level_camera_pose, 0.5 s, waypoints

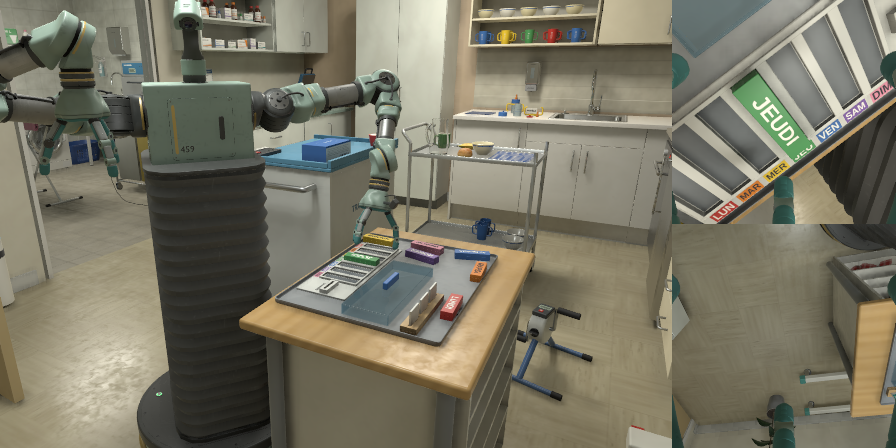R -489 192 967, 0 100 0, 93 0 37, 142, tips 0 -82 147, 71 41 147, -71 41 147. L 97 494 1348, -17 94 -29, -49 -33 -80, 137, tips 0 77 147, 65 -39 147, -67 -39 147. Base. Camera 584, 0 31 95, 100 0 0
R378548492500600500593500537142t500500500i500500500m500500500 L524624587483594471451467420137t500500500i500500500m500500500 B500500500

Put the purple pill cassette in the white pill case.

L564625594475593474436464432138i501500500
